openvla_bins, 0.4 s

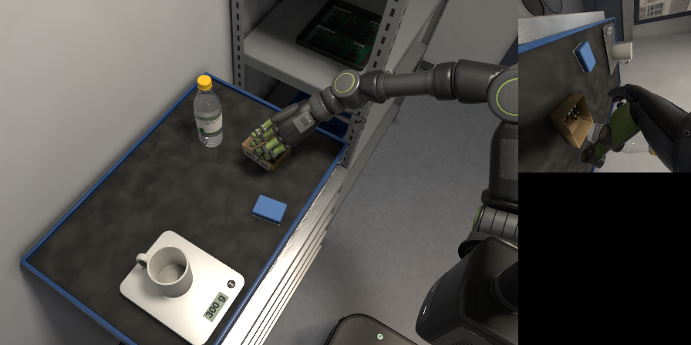R 38 -80 1012, -50 5 86, -64 64 -41, 83, tips 16 -12 108, 25 110 104, 7 112 109, -11 106 108, -31 105 85. Camera 912, 2 -53 -85

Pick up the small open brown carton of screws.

128 133 135 128 127 128 255 128 133 131 128 122 131 128 123 131 128 118 132 129 119 134
